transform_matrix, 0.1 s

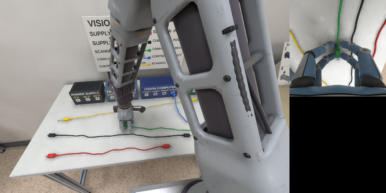R 650 224 864, -1 0 -100, -99 15 1, 15, tips 19 -16 145, 18 14 145, -18 15 145, -18 -14 145. Base. Head -7 43. Camera 292 180 1392, 73 -9 -68, -12 -99 0
matrix: -0.148 -0.989 -0.012 0.650 -0.989 0.148 0.004 0.224 -0.002 0.012 -1.000 0.864; gripper: 0.015; thumb: 0.019 -0.016 0.145; index: 0.018 0.014 0.145; middle: -0.018 0.015 0.145; ring: -0.018 -0.014 0.145
base: 0.000 0.000 0.000
head: -0.122 0.752

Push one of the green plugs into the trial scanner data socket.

matrix: -0.148 -0.989 -0.004 0.650 -0.989 0.148 0.002 0.224 -0.001 0.005 -1.000 0.855; thumb: 0.019 -0.014 0.146; index: 0.018 0.014 0.147; middle: -0.018 0.015 0.147; ring: -0.018 -0.014 0.147
head: -0.123 0.751
